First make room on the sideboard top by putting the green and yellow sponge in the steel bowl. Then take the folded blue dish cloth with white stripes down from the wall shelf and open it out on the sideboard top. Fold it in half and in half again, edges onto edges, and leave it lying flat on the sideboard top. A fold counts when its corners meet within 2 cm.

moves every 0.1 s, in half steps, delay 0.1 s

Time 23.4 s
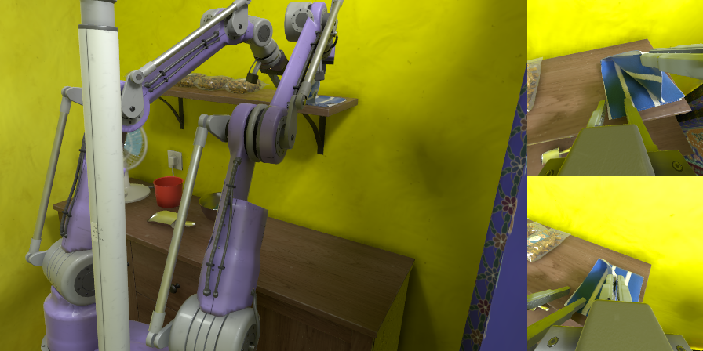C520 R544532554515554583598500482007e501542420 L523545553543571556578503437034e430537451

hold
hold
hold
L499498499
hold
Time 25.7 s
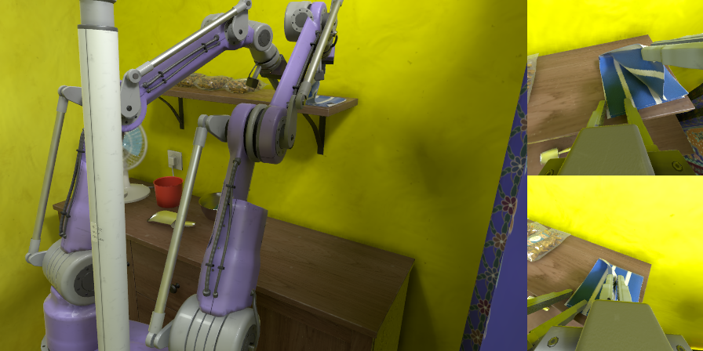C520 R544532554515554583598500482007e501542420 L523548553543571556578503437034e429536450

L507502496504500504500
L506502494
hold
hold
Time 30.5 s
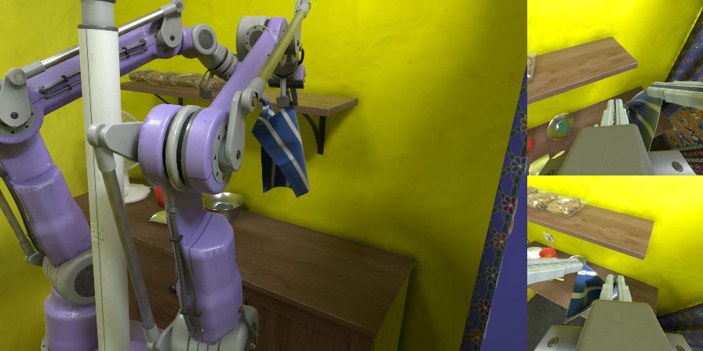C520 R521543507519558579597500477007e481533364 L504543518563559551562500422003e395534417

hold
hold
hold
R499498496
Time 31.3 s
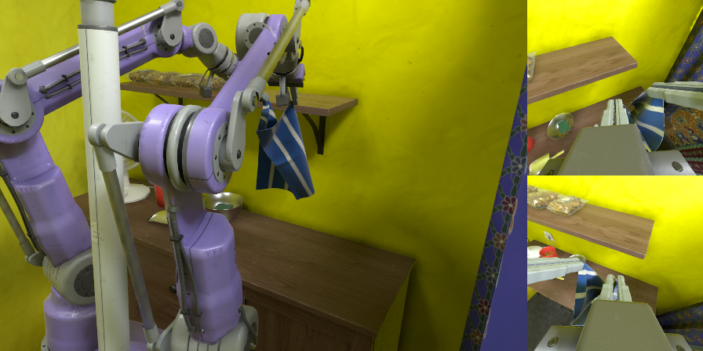C520 R521543507519559578597500477007e481533364 L504543518563559550562500422003e395534417

hold
hold
hold
hold
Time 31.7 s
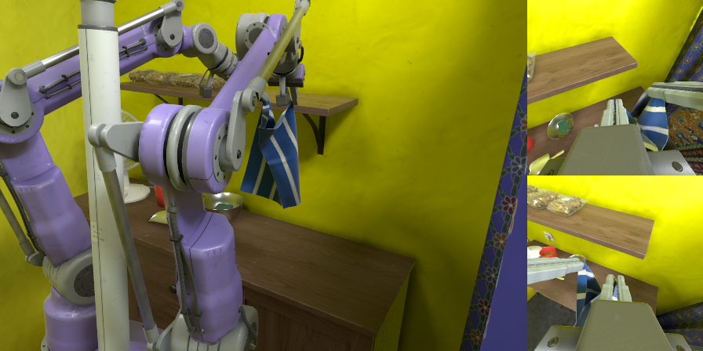C520 R521543507519559578597500477007e481533364 L504543518563559550562500422003e395534417

hold
hold
hold
hold
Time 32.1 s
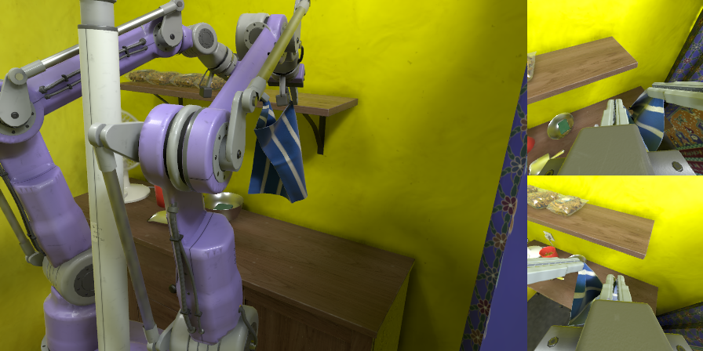C520 R521543507519559578597500477007e481533364 L504543518563559550562500422003e395534417

hold
hold
hold
hold
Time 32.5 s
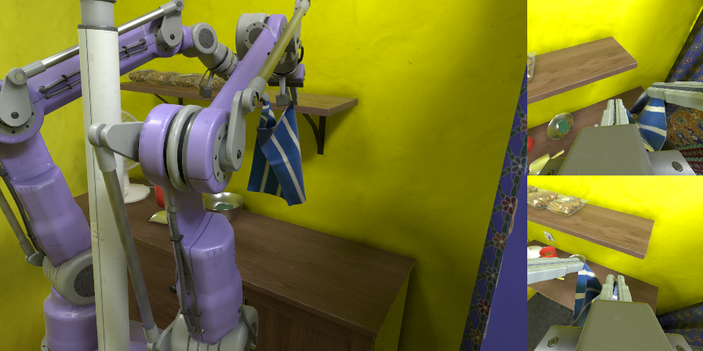C520 R521543507519559578597500477007e481533364 L504543518563559550562500422003e395534417

hold
hold
hold
hold
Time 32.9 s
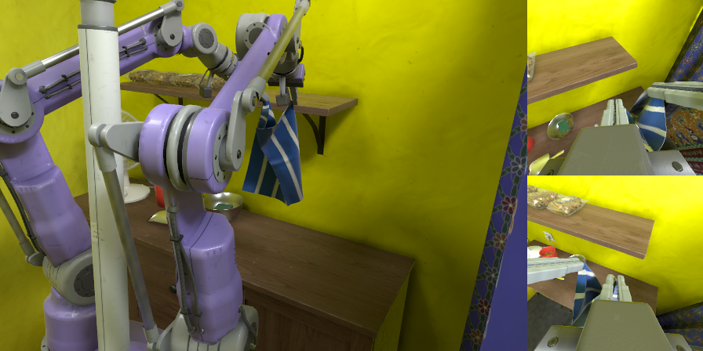C520 R521543507519559578597500477007e481533364 L504543518563559550562500422003e395534417

hold
hold
hold
hold
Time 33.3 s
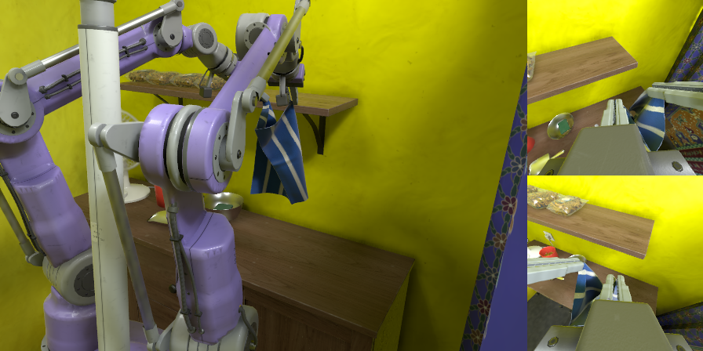C520 R521543507519559578597500477007e481533364 L504543518563559550562500422003e395534417

hold
hold
hold
hold
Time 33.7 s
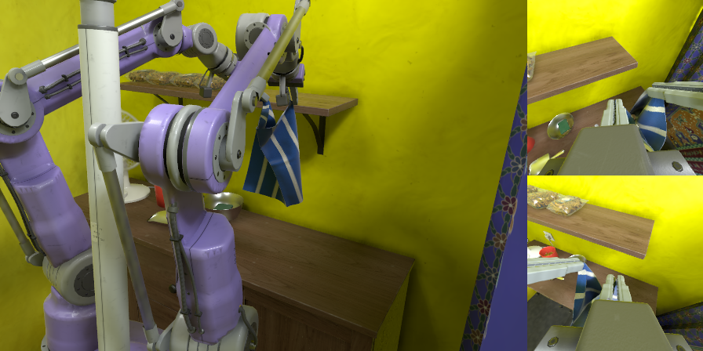C520 R521543507519559578597500477007e481533364 L504543518563559550562500422003e395534417

hold
hold
hold
hold
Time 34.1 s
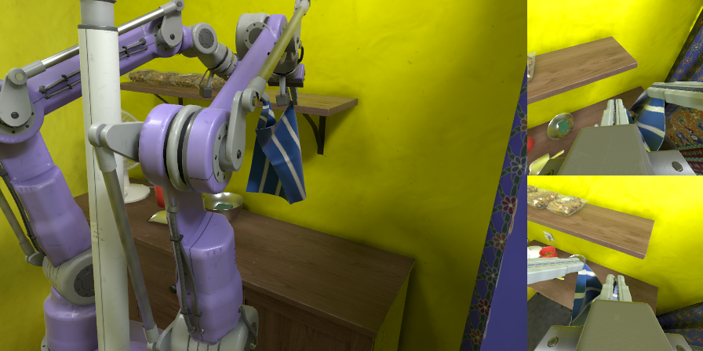C520 R521543507519559578597500477007e481533364 L504543518563559550562500422003e395534417

hold
hold
hold
hold
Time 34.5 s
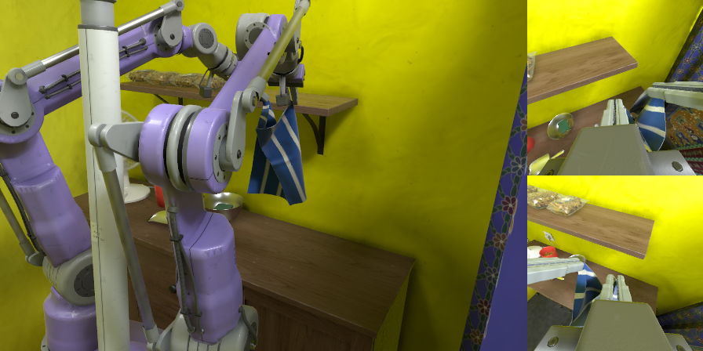C520 R521543507519559578597500477007e481533364 L504543518563559550562500422003e395534417

hold
hold
hold
hold
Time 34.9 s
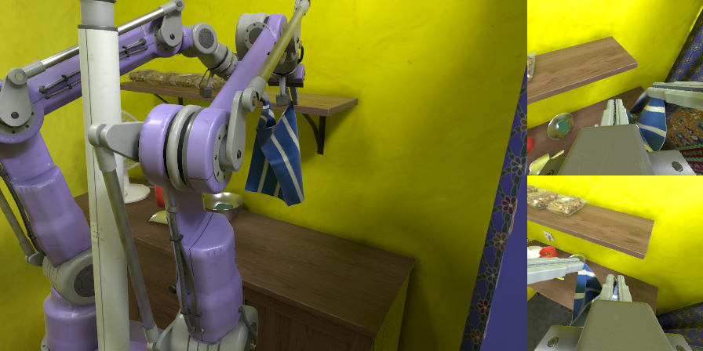C520 R521543507519559578597500477007e481533364 L504543518563559550562500422003e395534417

hold
hold
hold
hold
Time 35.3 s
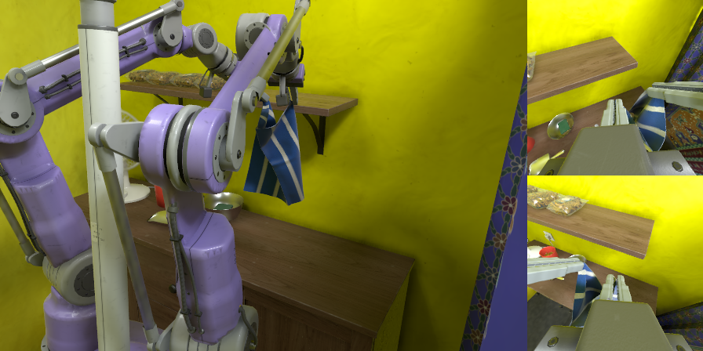C520 R521543507519559578597500477007e481533364 L504543518563559550562500422003e395534417

hold
hold
hold
hold
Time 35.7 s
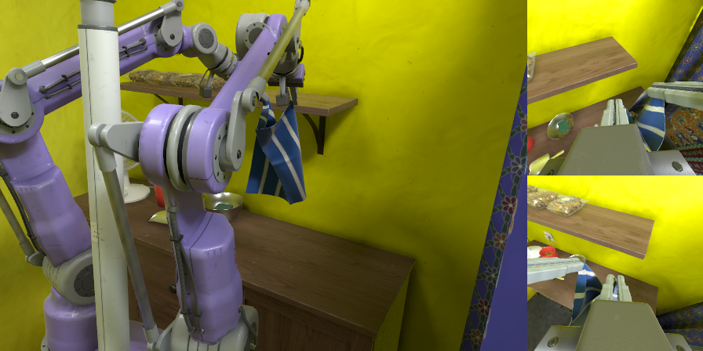C520 R521543507519559578597500477007e481533364 L504543518563559550562500422003e395534417

hold
hold
hold
hold
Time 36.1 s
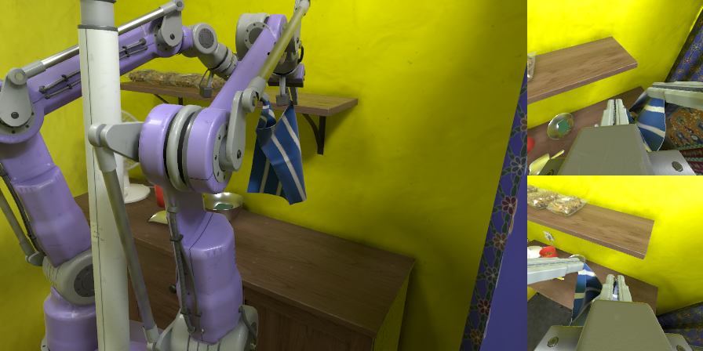C520 R521543507519559578597500477007e481533364 L504543518563559550562500422003e395534417

hold
hold
hold
hold
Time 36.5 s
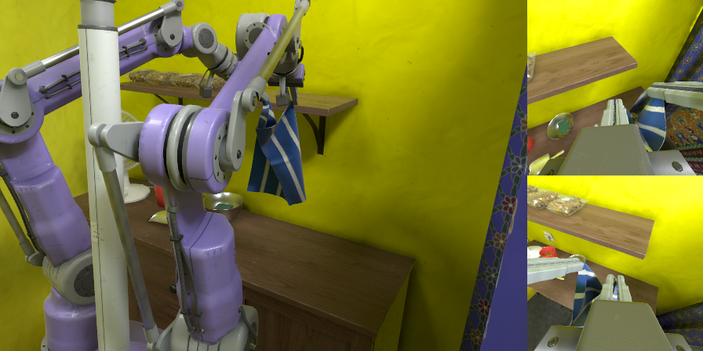C520 R521543507519559578597500477007e481533364 L504543518563559550562500422003e395534417

hold
hold
hold
hold
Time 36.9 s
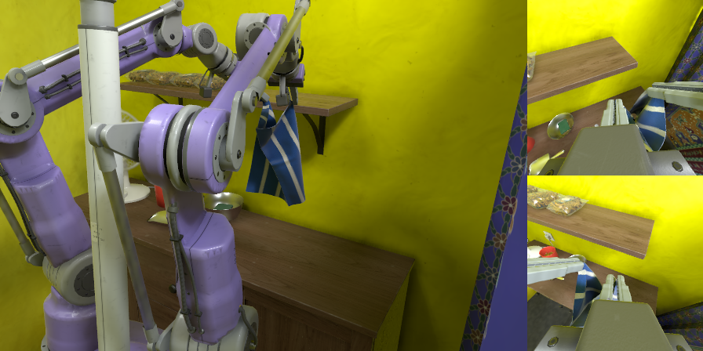C520 R521543507519559578597500477007e481533364 L504543518563559550562500422003e395534417

hold
hold
hold
hold
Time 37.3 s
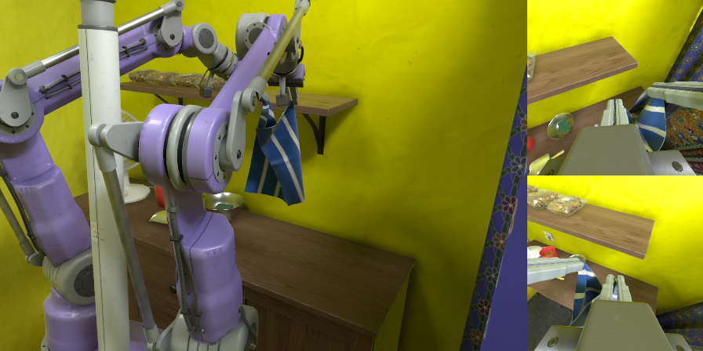C520 R521543507519559578597500477007e481533364 L504543518563559550562500422003e395534417

hold
hold
hold
hold
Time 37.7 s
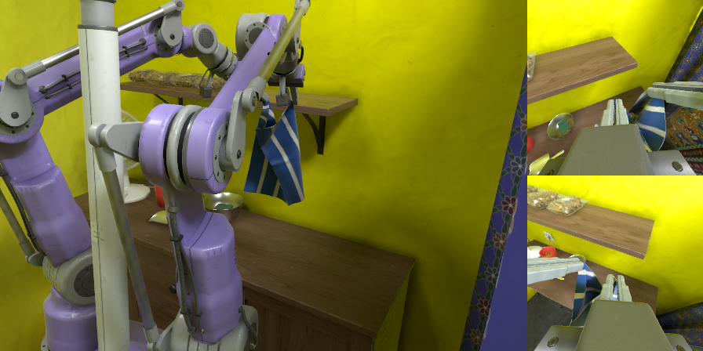C520 R521543507519559578597500477007e481533364 L504543518563559550562500422003e395534417

hold
R521532490499508501500 L484530513499492501500
R544562481497514503500 L469560528496486504500
R552572479494516503500 L465572533496484504500
R552572479493518501500 L465572533496482504500
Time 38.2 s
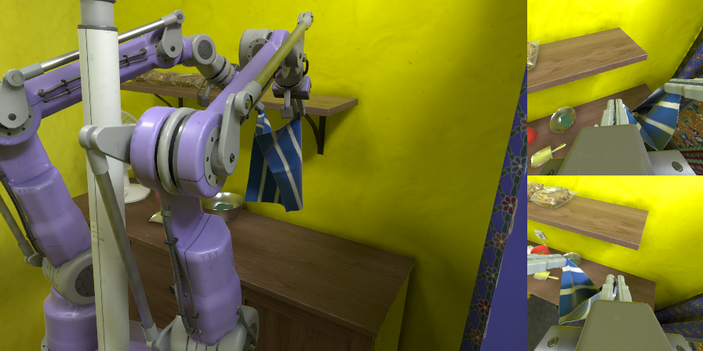C520 R528554504524561575595501469007e478534362 L499553523558561554568500427003e394534415

R549576481494518503500 L469574534496482504500
R547580490496518501500 L476578535496484504500
R542586503499514499500 L492586534499486501500
R538592518501512499500 L507594538501488499500
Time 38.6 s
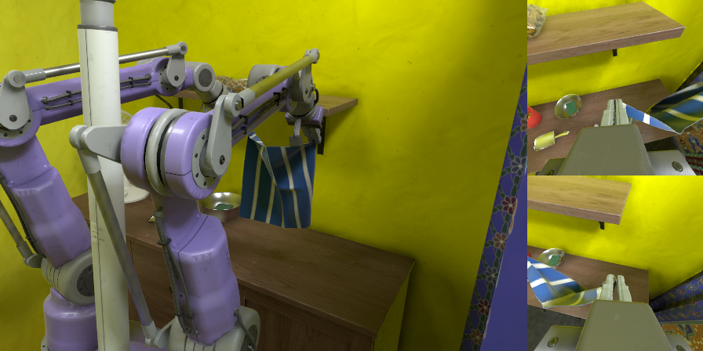C520 R539571502533563570590500457007e477534363 L494571530550563559577500436003e396534414

R540592531501510499500 L519594544501490499500
R543586542503510497500 L527586552503490497500
R548572559506508497500 L538572563506490497500
R551558573508506497500 L547556575507492496500
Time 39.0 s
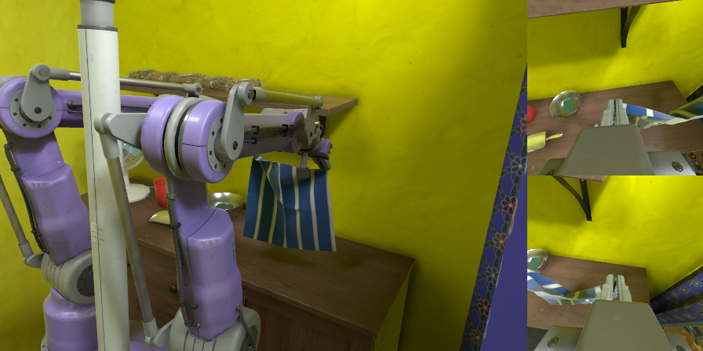C520 R548590512539560570587500451007e482532375 L500590542546560565582500442003e404532425

R555542580508506494500 L553542583508494494500
R557532585510506493500 L556532586510496493500
R556524586510504493500 L556524586510496493500
R554518585508504494500 L554520585508496494500
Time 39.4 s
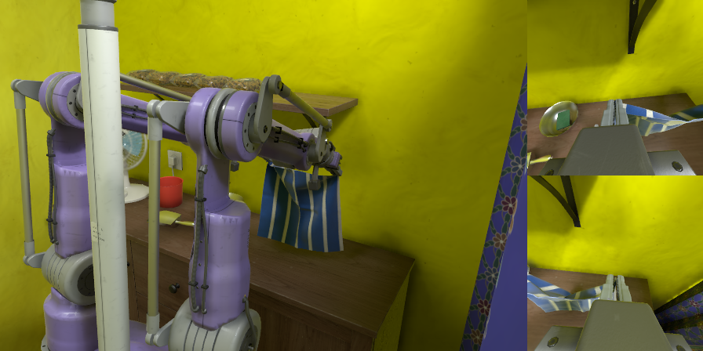C520 R560598530545553572585500447007e491533396 L512598561547553571584500445003e419533442

R551514579508502494500 L551514579508498494500
R550510575510500496500 L550508575508500494500
R547506572508500494500 L547506572508500494500
R546504571508500494500 L546504571508500494500
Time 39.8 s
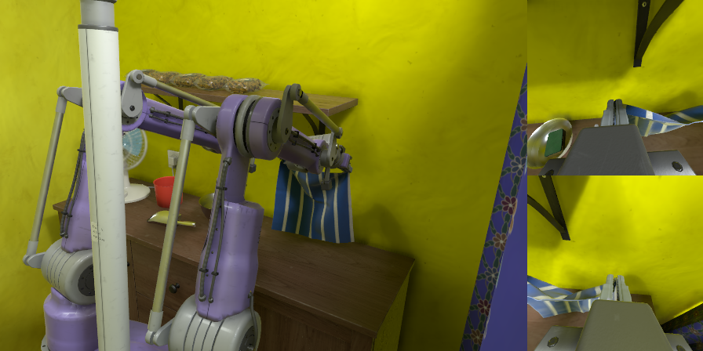C520 R571600547547546575584500446007e500539412 L523600578548547574584500446003e431538456

R537502559507500496500 L538502558507500496500
R528502545506500497500 L528502545506500497500
R523500537506500497500 L523500537506500497500
R521500532 L521502532506500497500
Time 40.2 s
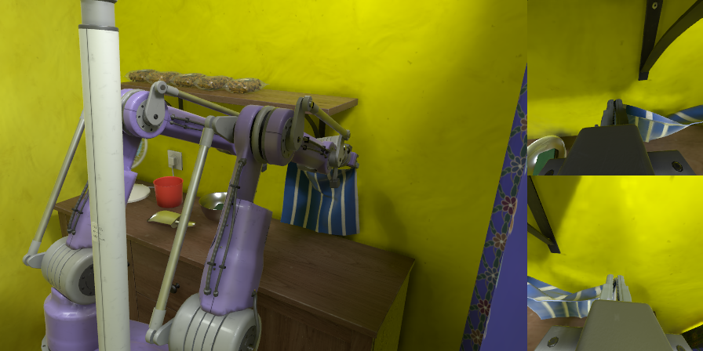C520 R578601559549542577584501446007e505544422 L530601589549542576584500446003e437544465

R514500520501500499500 L514502520
R504500507501500499500 L504500507
hold
hold
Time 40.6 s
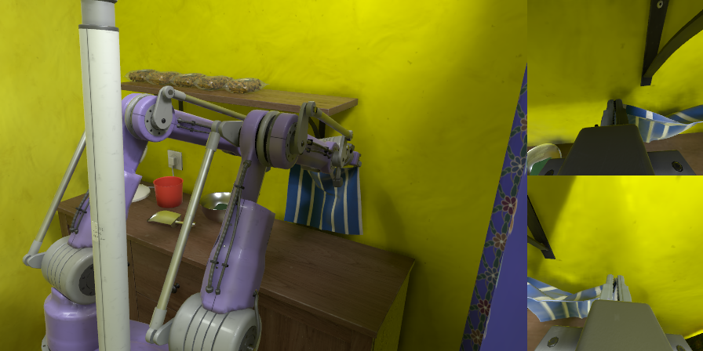C520 R580601561549541577584501446007e506546424 L532601592550540577584500446003e439546467

hold
L501500501
hold
hold
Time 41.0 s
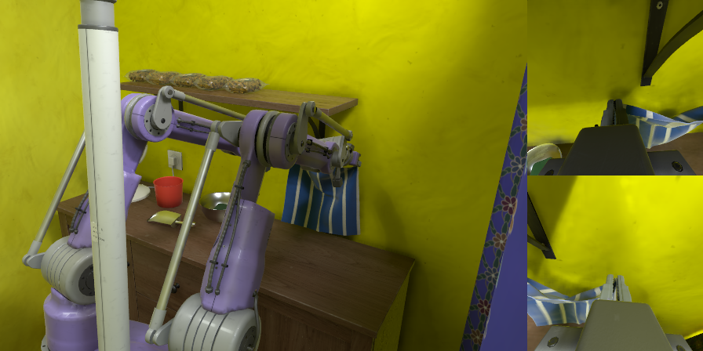C520 R580601562549541577584501446007e506546424 L532601592550540577584500446003e439546467

hold
hold
hold
hold
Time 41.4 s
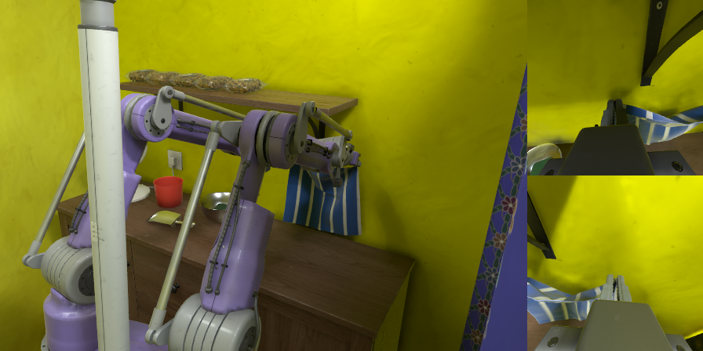C520 R580601561549541577584501446007e506546424 L532601592550540577584500446003e439546467

hold
hold
hold
hold
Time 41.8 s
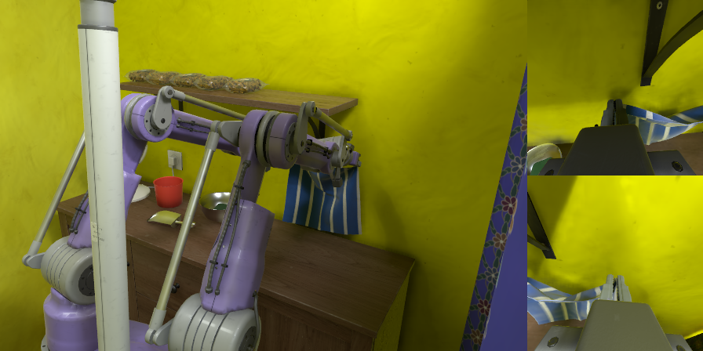C520 R580601561549541577584501446007e506546424 L532601592550540577584500446003e439546467

hold
hold
hold
hold
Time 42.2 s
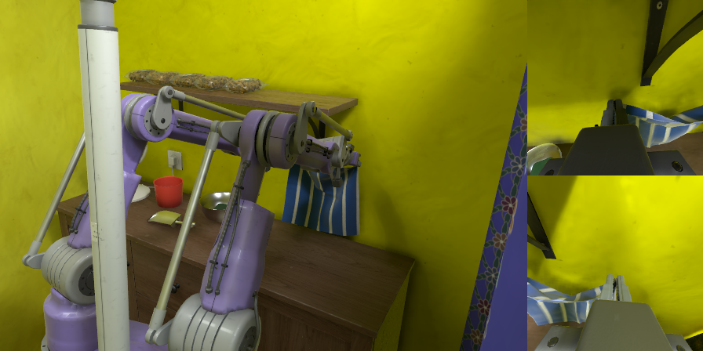C520 R580601561549541577584501446007e506546424 L532601592550540577584500446003e439546467

hold
hold
hold
hold
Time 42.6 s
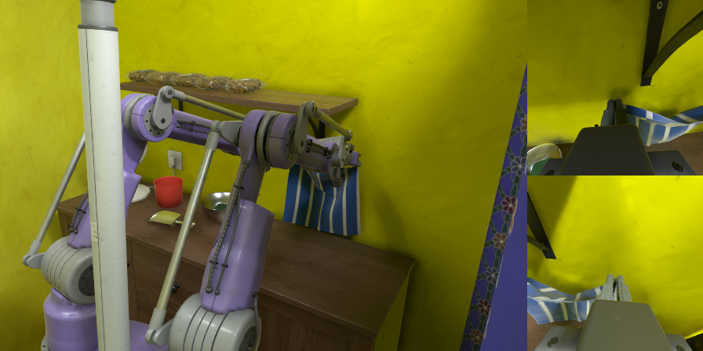C520 R580601561549541577584501446007e506546424 L532601592550540577584500446003e439546467

hold
hold
hold
hold
R480530466489500506500 L477528466489498506500
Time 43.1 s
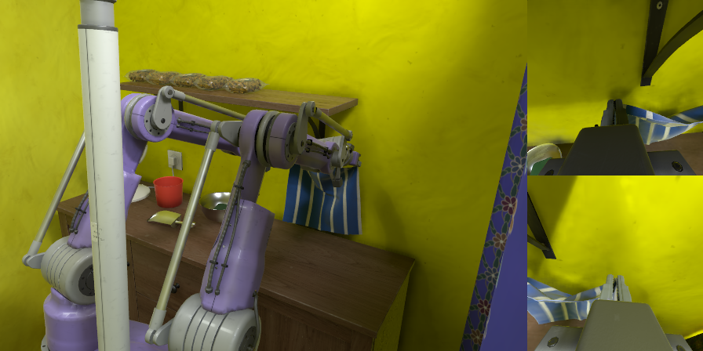C520 R580601561549541577584501446007e506546424 L532601592550540577584500446003e439546467

R459560434479500513500 L456558434479498513500
R449572421476500516500 L450572422475500517500
R453578425475500517500 L453578428475500517500
R457586435472500517500 L459586437473500516500
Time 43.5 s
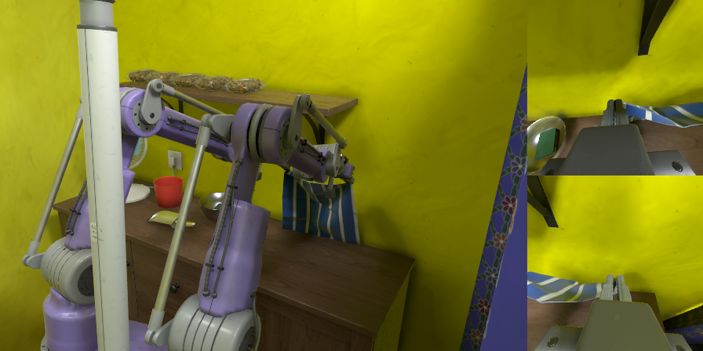C520 R570616546544558569584500446007e502541417 L522616577544558569584500446003e434541461

R460592441472500517500 L462592439472500517500
R460592441475500517500 L462594439473500518500
R462590439475500517500 L460592438473500518500
R460590438472500517500 L460588438473498518500
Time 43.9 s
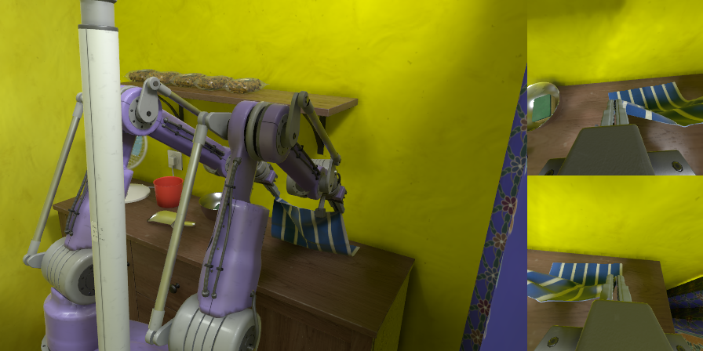C520 R562636532536575556584500446007e502541417 L513636563535575555584500446003e434541460

R459590439472500517500 L460588438475500517500
R459586437476500516500 L459586437477500514500
R457582432482500513500 L456582434479500513500
R456578431483500511500 L456578431480500511500
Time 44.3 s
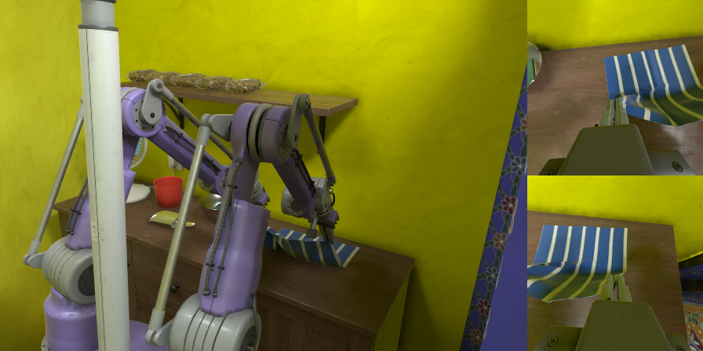C520 R553655518527587542584500446007e502542419 L504655549526587541584500446003e436542462

R454574432483500511500 L456574431483500511500
R456566434482500513500 L457566432483500511500
R459558437482500513500 L459558437483500511500
R463548441480500511500 L462548442482500513500
